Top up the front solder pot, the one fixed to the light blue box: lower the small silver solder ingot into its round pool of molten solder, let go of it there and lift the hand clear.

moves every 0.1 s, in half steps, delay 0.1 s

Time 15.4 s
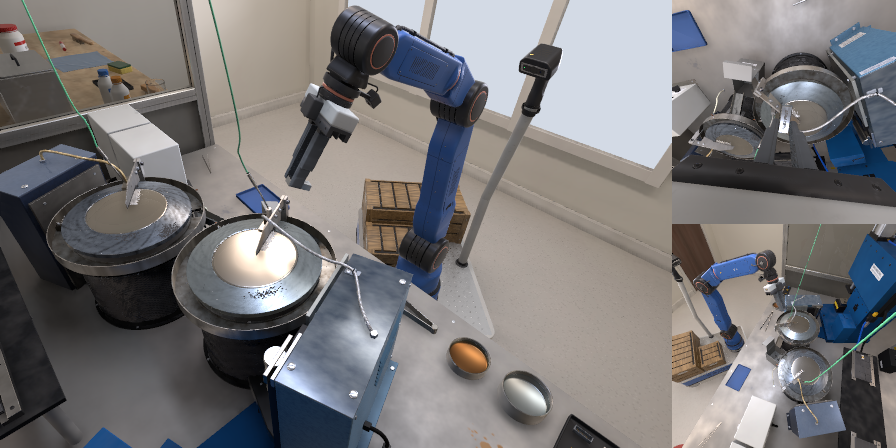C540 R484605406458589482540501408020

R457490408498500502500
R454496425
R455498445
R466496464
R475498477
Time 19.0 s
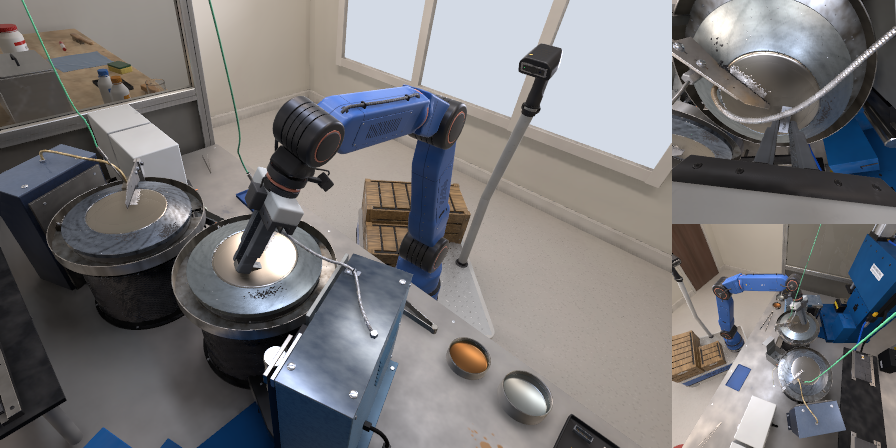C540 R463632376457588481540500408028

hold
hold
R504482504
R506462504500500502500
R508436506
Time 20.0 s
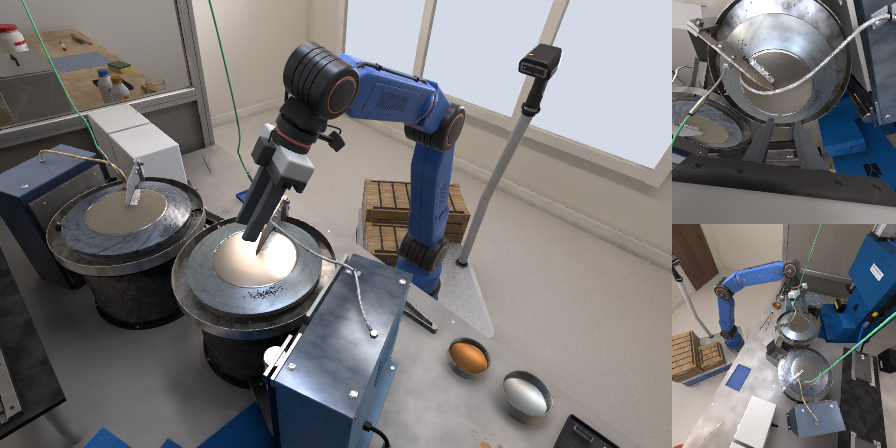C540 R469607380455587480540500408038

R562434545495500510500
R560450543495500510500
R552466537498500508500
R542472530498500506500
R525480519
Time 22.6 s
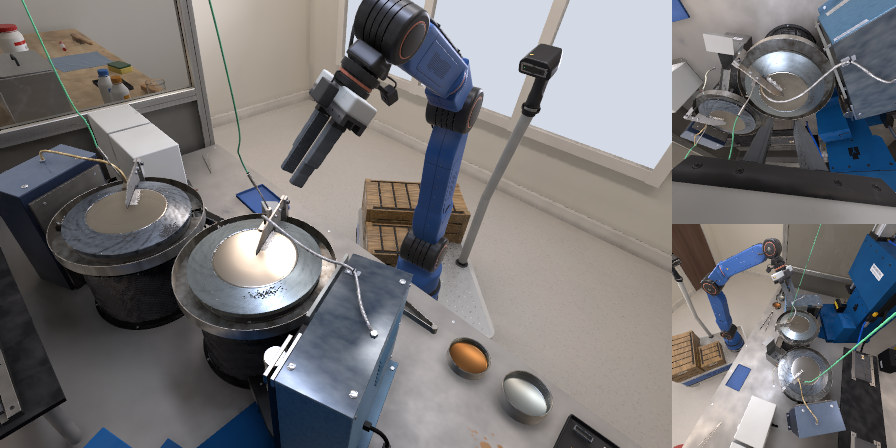C540 R485592392447582477540500408038

done
